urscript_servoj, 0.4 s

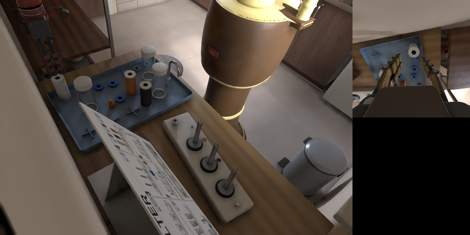R joints 13 57 17 48 0 58 -6, 800 -175 180, -1 1 -100, -12 -99 -1, 60. Torso joints 379. Base. Camera 873 583 720, -42 -48 -77, -81 58 8
servoj([0.2265, 0.9995, 0.3004, 0.8397, 0.0057, 1.0109, -0.1105])
rq_move(140)
set_torso([0.379])
set_base([0.000, 0.000, 0.0000])

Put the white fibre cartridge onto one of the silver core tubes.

servoj([0.2378, 1.0740, 0.2897, 0.7859, 0.0010, 0.9887, -0.1193])
set_base([0.000, 0.000, -0.0002])
